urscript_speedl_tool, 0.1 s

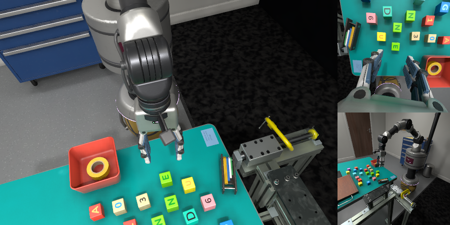R -60 535 301, 0 99 -12, -100 -1 -8, 63. Camera 1405, -7 79 61, 100 8 0

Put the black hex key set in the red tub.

speedl(in_tool([0.018, -0.218, 0.000, -0.04, 0.18, 0.27]), a=5)
rq_move(122)
